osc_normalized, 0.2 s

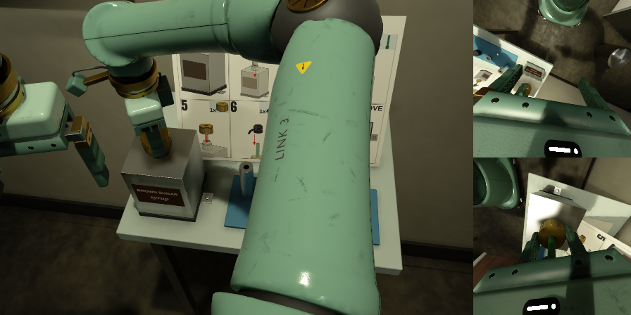R 527 -122 183, 0 0 -100, 97 22 0, 49. L 346 -38 337, 0 0 -100, 0 100 0, 110. Camera 74 -244 696, 61 -2 -79, -10 -99 -6

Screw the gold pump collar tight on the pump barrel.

[0.005, 0.003, 0.009, 0.000, 0.000, -0.008, -0.45, 0.000, 0.000, 0.000, 0.000, 0.000, 0.000, -1.00]
